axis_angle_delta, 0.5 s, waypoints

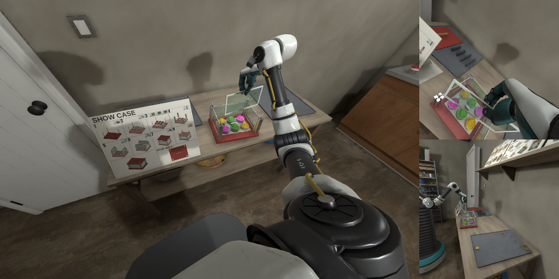R 531 -455 293, -2 0 -100, 100 6 -2, 0, tips 15 39 124, 24 53 125, 6 53 125, -10 41 59, -22 41 53. Base. Camera 75 -37 637, 58 -30 -76, -45 -89 1

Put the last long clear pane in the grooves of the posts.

position: 0.1 -0.3 -0.1; rotation: 0.27 0.96 -0.08 0.1; gripper: 0.0; thumb: 0.1 0.7 -0.2; index: -0.1 -0.2 -0.1; middle: -0.1 -0.4 -0.2; ring: 0.0 0.0 0.0; little: 0.0 0.0 0.0
base: -0.2 2.2 -3.1
